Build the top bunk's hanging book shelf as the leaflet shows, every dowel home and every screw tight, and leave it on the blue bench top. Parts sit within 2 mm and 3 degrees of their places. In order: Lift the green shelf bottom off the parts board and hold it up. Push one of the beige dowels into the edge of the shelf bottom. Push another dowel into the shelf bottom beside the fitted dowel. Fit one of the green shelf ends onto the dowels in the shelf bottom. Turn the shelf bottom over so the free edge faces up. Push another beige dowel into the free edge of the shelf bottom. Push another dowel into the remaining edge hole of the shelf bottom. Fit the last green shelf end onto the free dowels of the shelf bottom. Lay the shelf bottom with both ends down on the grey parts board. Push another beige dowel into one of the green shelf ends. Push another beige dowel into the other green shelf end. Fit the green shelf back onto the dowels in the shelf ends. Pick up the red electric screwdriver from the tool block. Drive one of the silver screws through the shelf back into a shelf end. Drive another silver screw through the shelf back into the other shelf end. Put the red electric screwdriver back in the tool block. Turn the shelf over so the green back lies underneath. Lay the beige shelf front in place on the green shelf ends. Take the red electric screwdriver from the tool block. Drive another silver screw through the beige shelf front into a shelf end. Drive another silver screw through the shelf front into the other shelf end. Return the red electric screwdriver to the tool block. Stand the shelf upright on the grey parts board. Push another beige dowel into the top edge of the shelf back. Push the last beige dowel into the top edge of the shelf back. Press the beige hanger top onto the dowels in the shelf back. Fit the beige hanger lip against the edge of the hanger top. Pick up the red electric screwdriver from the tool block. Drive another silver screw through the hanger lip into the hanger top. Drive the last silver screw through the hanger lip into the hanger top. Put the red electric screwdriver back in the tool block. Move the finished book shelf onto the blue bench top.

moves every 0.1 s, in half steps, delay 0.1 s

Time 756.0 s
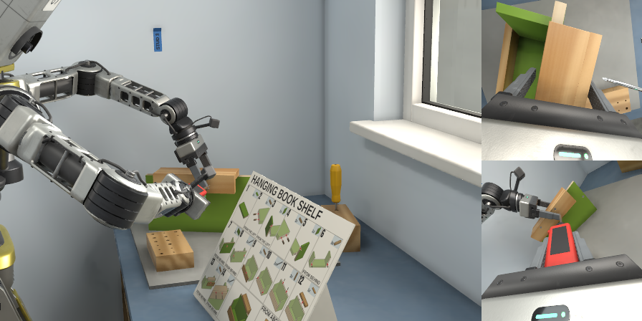C513 R470609641514527595570566471042e450574521 L477616692542591493483501401096e390546725

R494490503485518563500 L477450505500502500500
R490492504485518563500 L477446502503504503500
R493490504483520562500 L484446501508512509500
R491490502483524562500 L492446497514520515500
R493490501483528559500 L495440494519528521500e524458473
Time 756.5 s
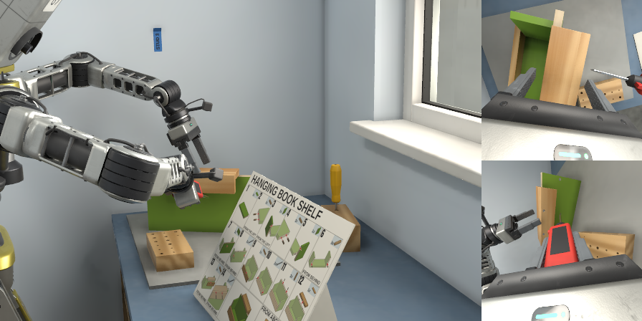C513 R468607642509548587516586451042e454566524 L472603693538592495477504403096e387539726

R493490501484532556500 L493436493523534525500e531454463
R493490501482536554500 L495438494523534525500
R496490501481540553500 L496444496519530521500
R496490501479540552500 L497458497515522513500
R493490501479540552500 L497472497511514509500
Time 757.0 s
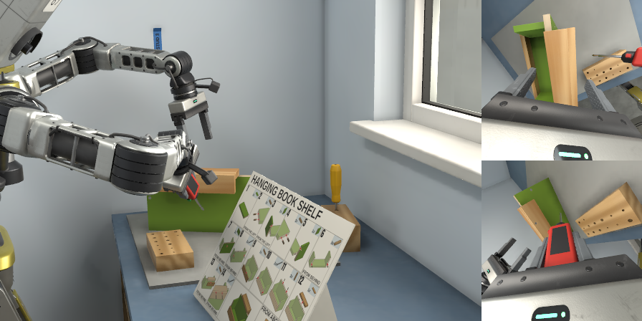C513 R466605643506566575455569443042e458565530 L471587692519598504449514415096e394529717

R493490501480542549500 L499486499505506506500
R493490501480542549500
R493488501480546546500
R493488501478548542500 L500502500500500500500
R494488500477552537500e516478535
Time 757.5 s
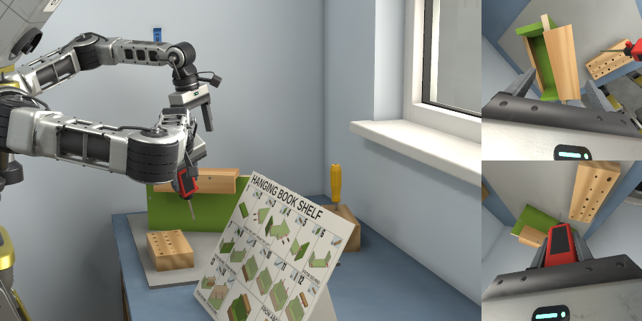C513 R464602643500581559412529461042e463562539 L470584691516598507444515418096e396528716

R494488500476554536500e515474537
R494488500476554533500
R493490498475554532500
R493488498475556532500
R492488500476554530500
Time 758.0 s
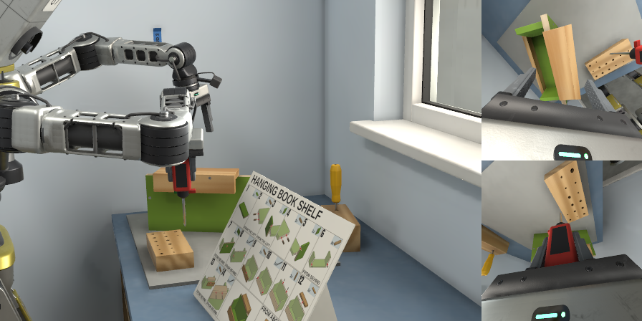C513 R463600643497592539400494507042e466557550 L470585691516598507444515418096e396528716

R493490501481546526500
R494494500484536521500
R496512498489524515500
R499530499495512507500
R497524500
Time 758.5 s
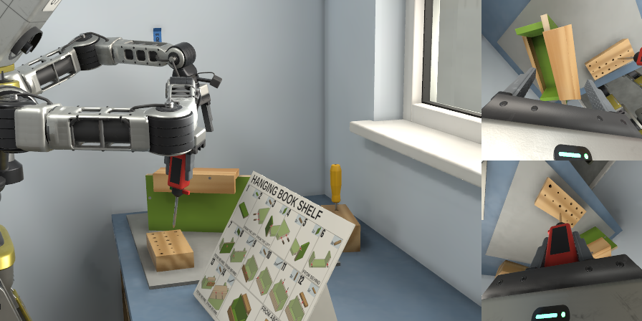C513 R461600642490596527412479542042e467557556 L470585691516598507444515418096e396528716

R500506500500500500500
R500498500
hold
R500498500500500500500
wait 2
R496512501e500498500
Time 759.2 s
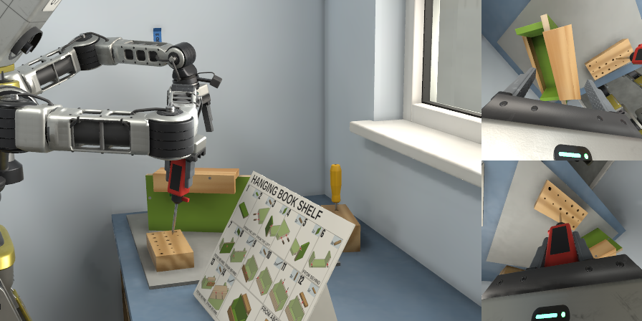C513 R461603643490596527412479543042e467557556 L470585691516598507444515418096e396528716

R491526502499500501500 L501498501
R491528502
R493522501
R496516501
R497512500
